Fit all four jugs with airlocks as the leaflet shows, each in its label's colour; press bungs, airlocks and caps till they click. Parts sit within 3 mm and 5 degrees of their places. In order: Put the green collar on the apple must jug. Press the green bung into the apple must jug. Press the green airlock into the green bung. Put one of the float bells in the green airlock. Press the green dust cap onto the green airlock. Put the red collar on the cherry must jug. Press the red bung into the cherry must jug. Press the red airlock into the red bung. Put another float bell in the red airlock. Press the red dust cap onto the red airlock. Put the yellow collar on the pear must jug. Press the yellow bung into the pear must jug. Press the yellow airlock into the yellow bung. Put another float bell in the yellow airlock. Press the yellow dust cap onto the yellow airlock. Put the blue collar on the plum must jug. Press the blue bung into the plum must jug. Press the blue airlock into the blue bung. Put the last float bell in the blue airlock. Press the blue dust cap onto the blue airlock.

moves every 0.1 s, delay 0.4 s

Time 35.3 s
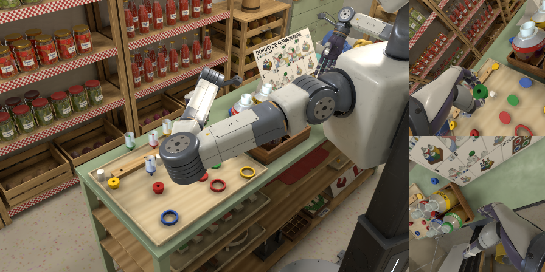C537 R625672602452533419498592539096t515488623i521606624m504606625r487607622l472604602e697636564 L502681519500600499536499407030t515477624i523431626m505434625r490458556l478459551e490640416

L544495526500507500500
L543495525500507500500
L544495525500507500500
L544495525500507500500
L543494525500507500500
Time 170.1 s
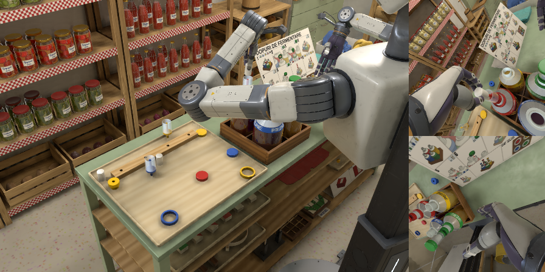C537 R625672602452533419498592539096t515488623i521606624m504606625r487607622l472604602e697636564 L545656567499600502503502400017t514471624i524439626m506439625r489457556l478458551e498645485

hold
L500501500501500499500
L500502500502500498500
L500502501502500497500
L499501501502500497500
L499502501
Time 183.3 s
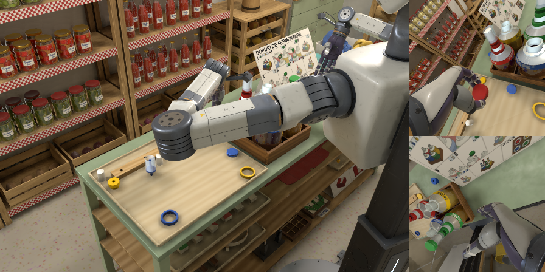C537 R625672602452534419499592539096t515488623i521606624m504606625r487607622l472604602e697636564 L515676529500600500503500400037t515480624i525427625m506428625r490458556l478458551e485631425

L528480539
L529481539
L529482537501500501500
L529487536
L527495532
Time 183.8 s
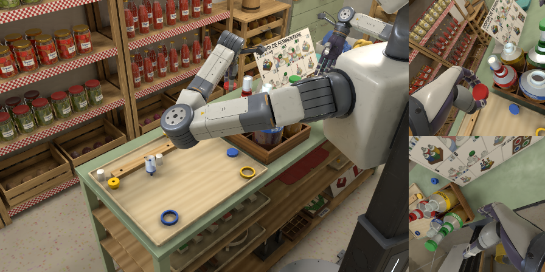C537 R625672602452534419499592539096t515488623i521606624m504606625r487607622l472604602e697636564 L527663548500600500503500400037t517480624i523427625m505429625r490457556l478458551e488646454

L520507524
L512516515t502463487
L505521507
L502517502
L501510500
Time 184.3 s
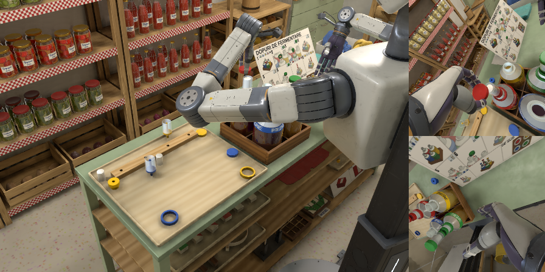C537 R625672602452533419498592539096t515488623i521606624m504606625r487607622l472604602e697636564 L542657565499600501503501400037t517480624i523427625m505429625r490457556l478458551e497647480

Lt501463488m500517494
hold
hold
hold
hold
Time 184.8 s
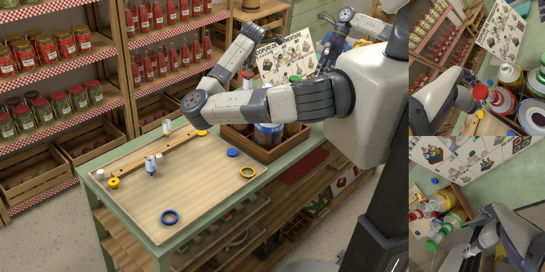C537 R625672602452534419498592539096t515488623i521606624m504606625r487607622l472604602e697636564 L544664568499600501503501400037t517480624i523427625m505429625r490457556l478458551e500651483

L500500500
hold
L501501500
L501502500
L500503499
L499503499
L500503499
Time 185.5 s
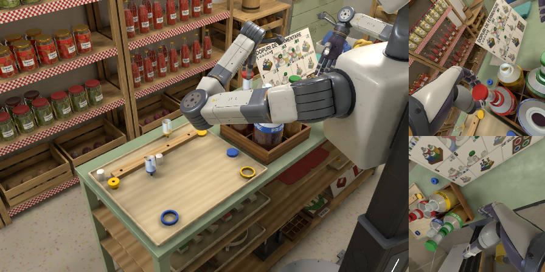C537 R625672602452533419498592539096t515488623i521606624m504606625r487607622l472604602e697636564 L544664568499600501503501400038t515481624i523427625m505429625r490457556l478458551e499651482

L501503500
L501503500
L500503500
hold
hold
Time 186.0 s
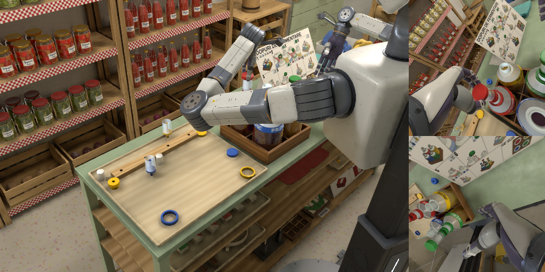C537 R625672602452533419498592539096t515488623i521606624m504606625r487607622l472604602e697636564 L544666568499600501503501400038t515481624i523427625m505429625r490457556l478458551e499651482

hold
L500503500
hold
L500504500
L500505499
L500505499
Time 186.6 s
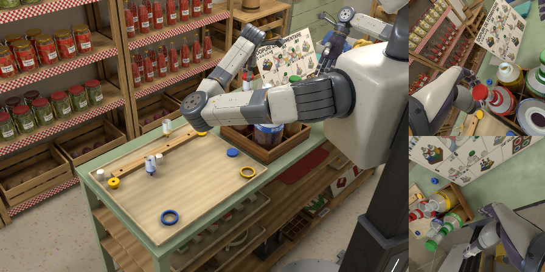C537 R625672602452533419498592539096t515488623i521606624m504606625r487607622l472604602e697636564 L544666568499600501503501400038t515481624i523428625m505429625r490457556l478458551e500652482

L500503500
L500504500
L499505500
L499506500
L499506500
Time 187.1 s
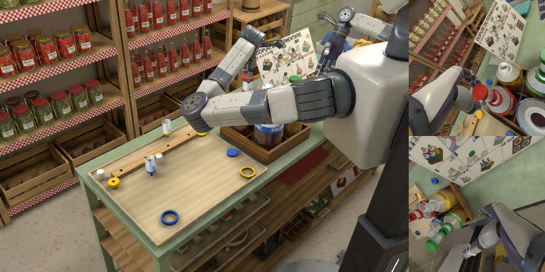C537 R625672602452533419498592539096t515488623i521606624m504606625r487607622l472604602e697636564 L544667568499600501503501400038t514481624i523428625m505429625r490457556l478458551e500652481

L499507500
L499508500
L499509500
hold
L498510500
L498511500
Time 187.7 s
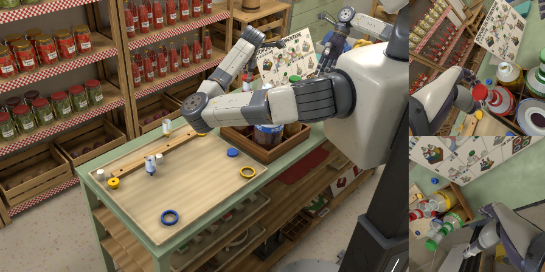C537 R625672602452534419498592539096t515488623i521606624m504606625r487607622l472604602e697636564 L544668568499600502503502400037t514481624i523428625m505429625r490457556l478458551e500653481

hold
hold
Lt504463487i499519495m501518493
hold
hold
L499510500
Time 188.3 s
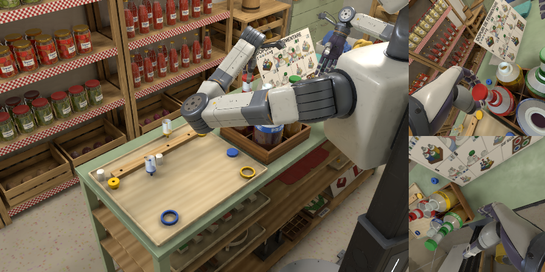C537 R625672602452534419498592539096t515488623i521606624m504606625r487607622l472604602e697636564 L544668568499600502503502400037t514480624i523427625m505429625r490457556l478458551e500653481

L500508500
L500507500
L500506500
L500504500
L500503500
L500502500
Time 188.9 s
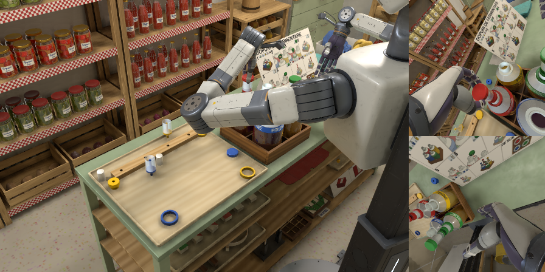C537 R625672602452534419498592539096t515488623i521606624m504606625r487607622l472604602e697636564 L544668568499600502503502400037t515480624i525428625m507429625r490457556l478458551e500653481

L499501500
L499500500
L499499499
hold
hold
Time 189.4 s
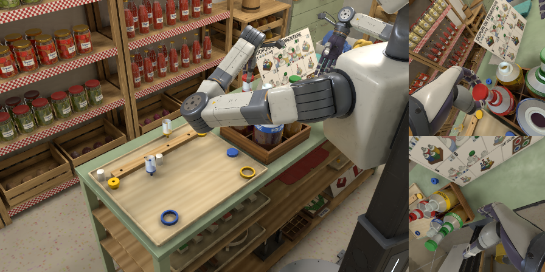C537 R625672602452533419498592539096t515488623i521606624m504606625r487607622l472604602e697636564 L544668568499600501503501400037t515480624i525428625m507429625r490457556l478458551e500653481

L500498500
hold
hold
L499498499
hold
hold
L500498500
hold
hold
L500500499
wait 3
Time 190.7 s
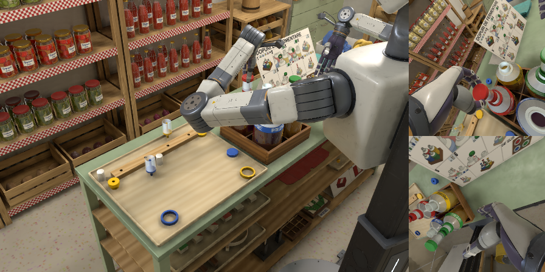C537 R625672602452533419498592539096t515488623i521606624m504606625r487607622l472604602e697636564 L544668568499600501503501400037t515480624i525428625m507429625r490457556l478458551e500652481

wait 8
Lt503470491i497515497m499515495
Lt501488498i499506499m500506498
Lt500501500i500499500m500499500
Lt500503500i500497500m500497500
Lt500505500i500496500m500496500
Lt500514500i499485500m500485500r500501502l500501501
Lt500515500i499483500m500483500r500502506l501502505
Lt500510500i499489500m500488500r500501504l500502504
Lr500503504l501501506
Li499501500r500502504
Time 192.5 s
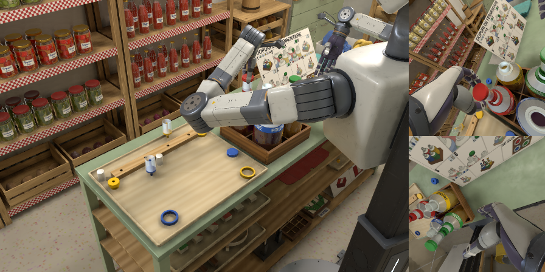C537 R625672602452533419498592539096t515488623i521606624m504606625r487607622l472604602e697636564 L544668567499600501503501400046t515484624i526423625m506425625r490457556l478458551e500652481

Lt500499500i499501500l501500504
Ll500500502
Lr500500502
Lr500499501l500500501
Lr500499501
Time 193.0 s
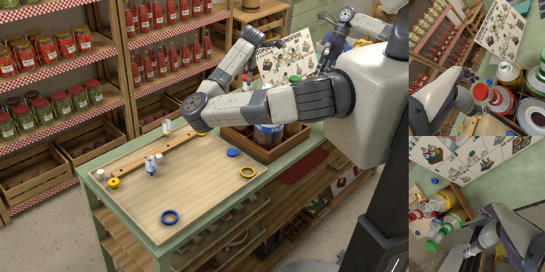C537 R625672602452533419498592539096t515488623i521606624m504606625r487607622l472604602e697636564 L544668567499600501503501400072t515497624i524410626m506410626r490461563l479461557e500652481

Lr500499501
L500497500
L500489501
L499482500
L498478497
L493480490500501500500
L485489480500502500500
L478500471499503500500
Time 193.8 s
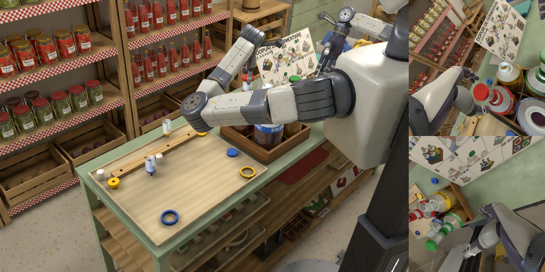C537 R625672602452533419498592539096t515488623i521606624m504606625r487607622l472604602e697636564 L544666568499600501503501400071t515496624i524410626m506410626r490460566l479461560e500652482

L472509464499503499500
L471512461500504499500
L472514460500504500500
L475515461499504500500
L480519462499505500500
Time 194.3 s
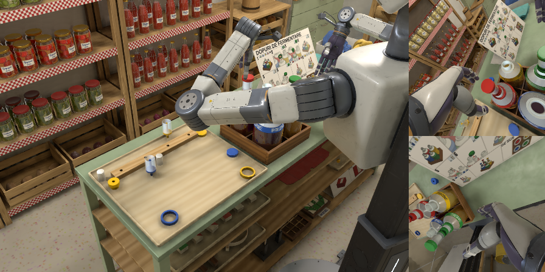C537 R625672602452533419498592539096t515488623i521606624m504606625r487607622l472604602e697636564 L539659561499600501501501400071t515496624i524410626m506410626r490460566l479461560e495649476

L487525463499507500500
L497532466500508500500
L504537469500509499500
L508540471500510499500
L508541471500510500500
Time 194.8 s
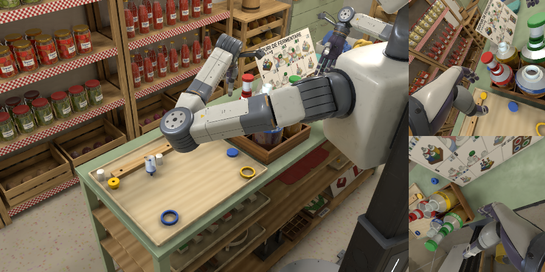C537 R625672602452533419498592539096t515488623i521606624m504606625r487607622l472604602e697636564 L525666541500600500494500400071t515496624i524410626m506410626r490460566l479461560e487646448

L509541470500510500500
L510540470500510500500
L512539471500509500500
L517538473499509500500
L523536477499508500500
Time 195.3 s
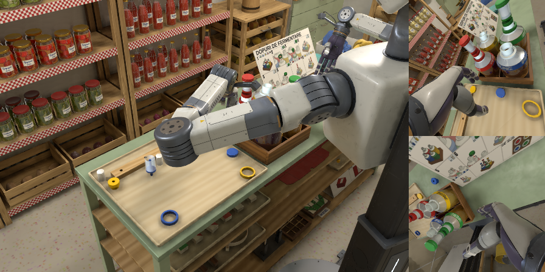C537 R625672602452533419498592539096t515488623i521606624m504606625r487607622l472604602e697636564 L526685525500600501478501403071t515496624i524410626m506410626r490460566l479461560e486637426

L527537481500508499500
L527539485500507499500
L521538488500505500500
L513536492
L505531496500501500500
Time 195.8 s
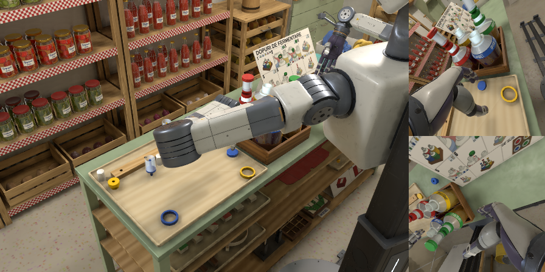C537 R625672602452533419498592539096t515488623i521606624m504606625r487607622l472604602e697636564 L533704511499600500462500407071t515496624i524410626m506410626r490460566l479461560e487633419

L502525499
L501516500
hold
L500502500
L500500500
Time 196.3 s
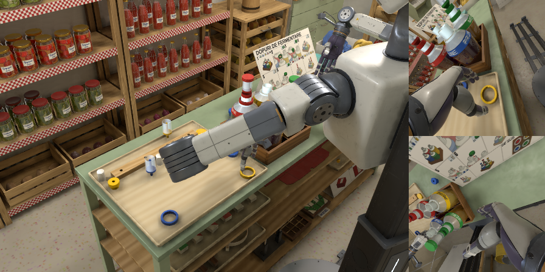C537 R625672602452534419498592539096t515488623i521606624m504606625r487607622l472604602e697636564 L542723506500600500455500411071t515496624i524410626m506410626r490460566l479461560e490645419

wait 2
L500502500
L501506501
L501510501
L501512500e501505503
L500511499
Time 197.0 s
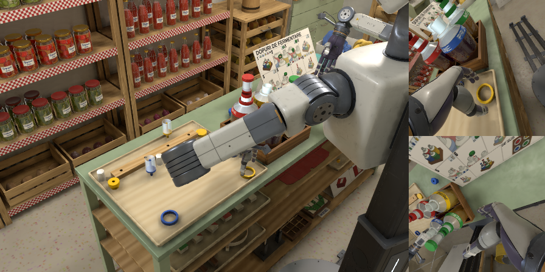C537 R625672602452533419498592539096t515488623i521606624m504606625r487607622l472604602e697636564 L542727506500600500455500411071t515496624i524410626m506410626r490460566l479461560e491648419

L500509500
L501508500
L501506500
hold
L500501500
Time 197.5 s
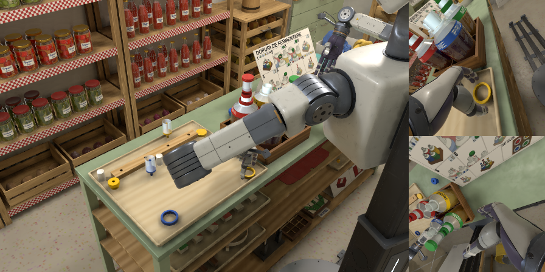C537 R625672602452533419498592539096t515488623i521606624m504606625r487607622l472604602e697636564 L543732506500600500455500411071t515496624i524410626m506410626r490460566l479461560e492650420

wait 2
Lt500495500i500504500m500505500
hold
Li500504500m500505500
Lt500496500i500504500m500505500
Lt500496500i500504500m500505500
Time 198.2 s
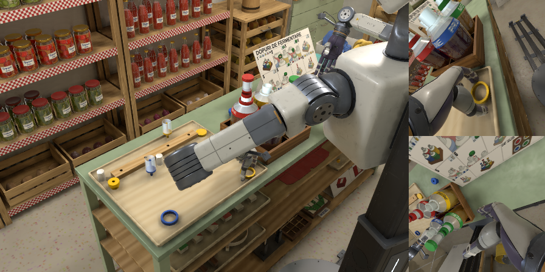C537 R625672602452533419498592539096t515488623i521606624m504606625r487607622l472604602e697636564 L543734506500600500455500411071t515496624i524410626m506410626r490460566l479461560e493652420

Lt500496500i500504500m500505500
Lt500496500i500505500m500505500
Lt500496500i500505500m500506500
Lt500501500i500505500m500501500
Lt500496500i500501500m500502499
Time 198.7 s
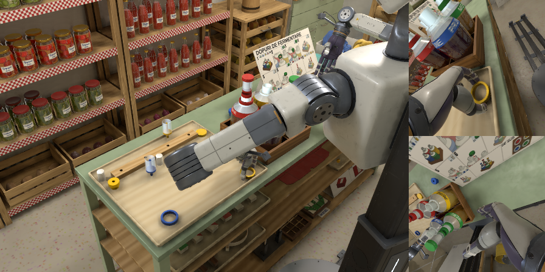C537 R625672602452533419498592539096t515488623i521606624m504606625r487607622l472604602e697636564 L543734506500600500455500411057t515490624i524417626m506418626r490460566l479461560e493652420

Lt501487499i500504499m500505498r500500498l500500498
Lt501479497i499507499m500508498r500500497
Lt501478497i499509499m500509498l501500497
Li499511499m500511498r500500497
Lt501479497r500500497l501499498
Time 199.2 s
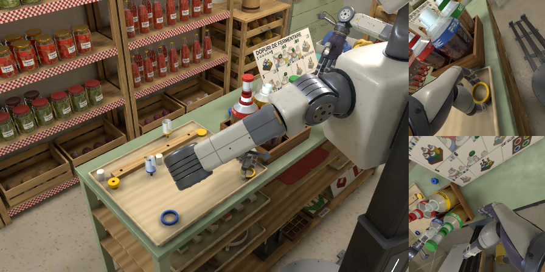C537 R625672602452533419498592539096t515488623i521606624m504606625r487607622l472604602e697636564 L543734506500600500455500411053t515489625i524421626m506422625r490460566l479461560e493652420

Lm500512497l501500498
Lr500500497l500500498
hold
Lr500499497l500500498
L500499500
L499493500r500499498l500499498
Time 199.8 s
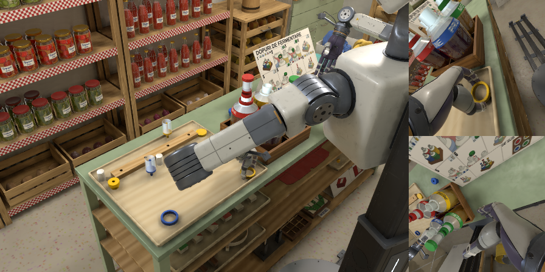C537 R625672602452533419498592539096t515488623i521606624m504606625r487607622l472604602e697636564 L543734506500600500455500411050t515486625i524421625m507422625r490460561l479460555e493652420

L498486500
L497477501
L497471501r500499499l500499499
L495462504500499500500
L493457506500497500500
L490457512500494500500t502478496r499499499
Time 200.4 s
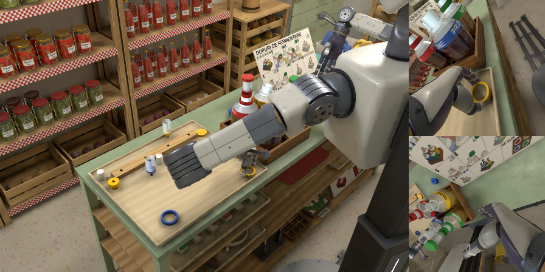C537 R625672602452533419498592539096t515488623i521606624m504606625r487607622l472604602e697636564 L543731506500600500455500411050t515486625i524421626m507422625r490459557l479460552e492650420

L487461518500492500500
L484461522500491500500
L483461522500490500500
L484461523500490500500
L485461523500490500500
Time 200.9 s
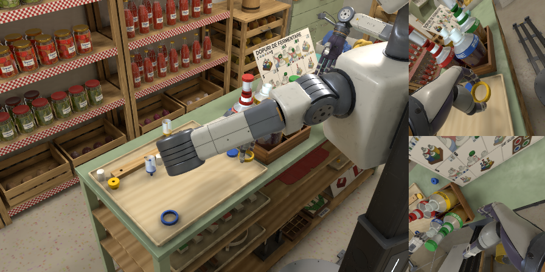C537 R625672602452533419498592539096t515488623i521606624m504606625r487607622l472604602e697636564 L540713508500600500459500409050t515486625i524421626m507422625r490458556l478459551e488639420

L488461524500490500500
L493461525500490500500
L501463526500490501500
L509465527500491501500
L514466529500492500500
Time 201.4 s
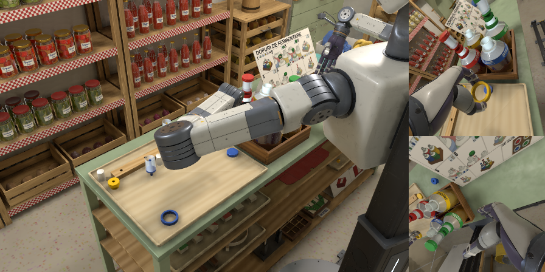C537 R625672602452533419498592539096t515488623i521606624m504606625r487607622l472604602e697636564 L532693520500600500475500403050t515486625i524421626m507422625r489457556l478458551e487637424

L516466531500492500500
L517466531500492500500
L519468530500492500500
L521474532500494500500
L524482534500496501500
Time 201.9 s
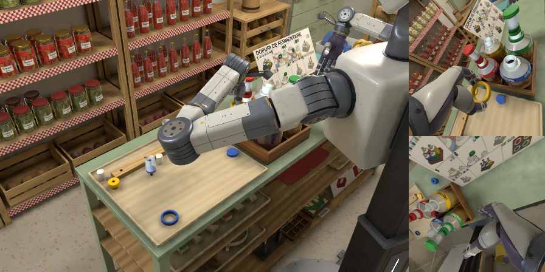C537 R625672602452534419499592539096t515488623i521606624m504606625r487607622l472604602e697636564 L533675533500600500491500400049t515486625i524421626m507422625r489457556l478458551e487647441

L526491536
L528496538
L528498539
L528499539500500499500
L527499540
